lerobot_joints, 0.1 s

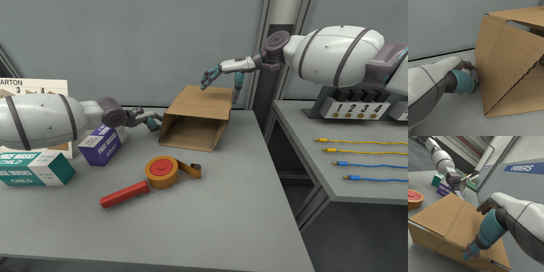R joints -45 142 81 74 147 -51 -62, 890 -66 200, 7 36 -93, 19 91 37, 119, tips 22 -12 152, 30 130 154, 6 130 154. L joints 127 54 -105 96 74 -31 58, 864 203 2, 1 -43 -90, -100 4 -3, 0, tips 45 -96 118, 41 -135 150, 8 -50 81. Torso joints 282. Base. Head 0 38. Camera 263 0 463, 79 0 -62, 0 -100 0
{"right_j1.pos": -44.8, "right_j2.pos": 141.6, "right_j3.pos": 81.1, "right_j4.pos": 74.2, "right_j5.pos": 146.8, "right_j6.pos": -50.7, "right_j7.pos": -62.0, "right_grip.pos": 100, "right_thumb_x.pos": 21.9, "right_thumb_y.pos": -11.8, "right_thumb_z.pos": 152.3, "right_index_x.pos": 29.9, "right_index_y.pos": 129.6, "right_index_z.pos": 153.6, "right_middle_x.pos": 5.8, "right_middle_y.pos": 130.3, "right_middle_z.pos": 154.5, "left_j1.pos": 126.6, "left_j2.pos": 54.4, "left_j3.pos": -105.1, "left_j4.pos": 96.1, "left_j5.pos": 74.1, "left_j6.pos": -31.5, "left_j7.pos": 57.7, "left_grip.pos": 0, "left_thumb_x.pos": 44.6, "left_thumb_y.pos": -95.6, "left_thumb_z.pos": 117.6, "left_index_x.pos": 40.7, "left_index_y.pos": -135.4, "left_index_z.pos": 150.1, "left_middle_x.pos": 7.5, "left_middle_y.pos": -50.3, "left_middle_z.pos": 80.5, "t1.pos": 281.7, "forward.pos": 0.0, "left.pos": 0.0, "turn_left.pos": 0.0, "pan.pos": -0.1, "tilt.pos": 38.0}

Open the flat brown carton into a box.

{"right_j1.pos": -44.1, "right_j2.pos": 142.0, "right_j3.pos": 80.7, "right_j4.pos": 74.4, "right_j5.pos": 146.3, "right_j6.pos": -50.5, "right_j7.pos": -61.2, "right_grip.pos": 97, "right_thumb_x.pos": 22.5, "right_thumb_y.pos": -5.6, "right_thumb_z.pos": 153.9, "right_index_x.pos": 30.0, "right_index_y.pos": 129.5, "right_index_z.pos": 153.6, "right_middle_x.pos": 5.7, "right_middle_y.pos": 130.2, "right_middle_z.pos": 154.5, "left_j1.pos": 127.3, "left_j2.pos": 54.0, "left_j3.pos": -106.1, "left_j4.pos": 96.4, "left_j5.pos": 76.6, "left_j6.pos": -29.7, "left_j7.pos": 56.1, "left_grip.pos": 0, "left_thumb_x.pos": 44.6, "left_thumb_y.pos": -96.5, "left_thumb_z.pos": 117.0, "left_index_x.pos": 44.8, "left_index_y.pos": -133.2, "left_index_z.pos": 151.0, "left_middle_x.pos": 7.5, "left_middle_y.pos": -50.3, "left_middle_z.pos": 80.4, "t1.pos": 279.2, "forward.pos": 0.0, "left.pos": 0.1, "turn_left.pos": 0.0, "pan.pos": 0.0, "tilt.pos": 38.0}
